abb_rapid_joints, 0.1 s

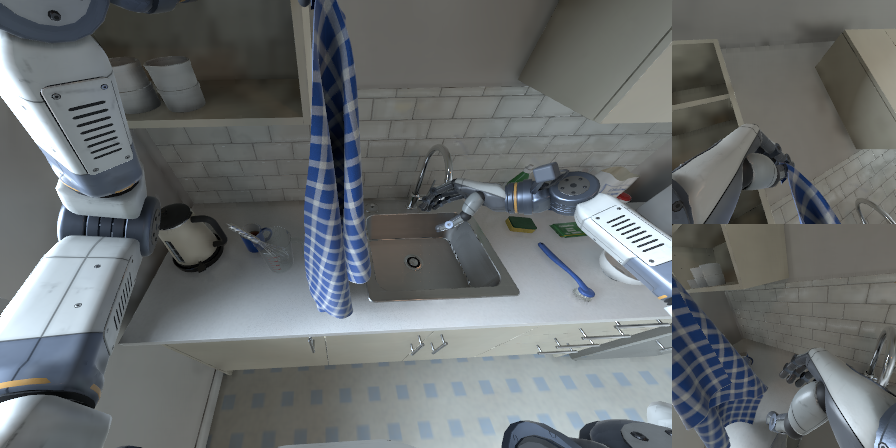R joints 36 72 -34 90 125 -56 -7, 459 -239 1295, -13 70 -70, 96 27 9, 50, tips 15 14 124, 21 79 126, 4 79 126, -12 80 122, -28 81 109. L joints 81 18 -24 119 42 -84 46, 447 -5 1650, 59 -58 -57, -59 17 -79, 0, tips 13 -46 124, 22 -51 126, 3 -48 126, -13 -47 122, -28 -49 109. Torso joints 872. Head -3 48. Camera 118 -4 1661, 66 -3 -75, -5 -100 0
T_ROB_R: MoveAbsJ [35.7,72.2,-34.4,89.8,125.3,-55.5,-7.0], vmax, fine, tool0;
T_ROB_R: g_MoveTo 49.9;
T_ROB_R: Set_thumb [15.0,14.1,124.3];
T_ROB_R: Set_index [20.8,79.0,125.6];
T_ROB_R: Set_middle [4.2,79.1,125.8];
T_ROB_R: Set_ring [-12.3,79.8,121.8];
T_ROB_R: Set_little [-27.9,81.4,109.4];
T_ROB_L: MoveAbsJ [81.1,18.4,-24.0,119.5,41.6,-83.8,46.4], vmax, fine, tool0;
T_ROB_L: g_MoveTo 0.0;
T_ROB_L: Set_thumb [13.2,-45.7,124.4];
T_ROB_L: Set_index [21.5,-51.3,126.0];
T_ROB_L: Set_middle [2.7,-48.1,125.7];
T_ROB_L: Set_ring [-12.6,-46.7,121.9];
T_ROB_L: Set_little [-27.9,-49.4,109.4];
Set_torso [872.0];
Set_head [-2.7,48.5];

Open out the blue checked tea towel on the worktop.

T_ROB_R: g_MoveTo 50.2;
T_ROB_R: Set_thumb [15.0,13.9,124.3];
T_ROB_R: Set_index [20.8,79.0,125.5];
T_ROB_R: Set_middle [4.1,79.2,125.7];
T_ROB_R: Set_ring [-12.3,80.0,121.8];
T_ROB_R: Set_little [-28.0,81.0,109.6];
T_ROB_L: MoveAbsJ [86.4,18.5,-24.3,116.1,43.7,-83.1,41.3], vmax, fine, tool0;
T_ROB_L: Set_thumb [21.5,-87.4,99.3];
T_ROB_L: Set_index [18.1,-24.1,111.9];
T_ROB_L: Set_middle [5.7,-35.7,118.5];
T_ROB_L: Set_ring [-12.5,-47.5,121.8];
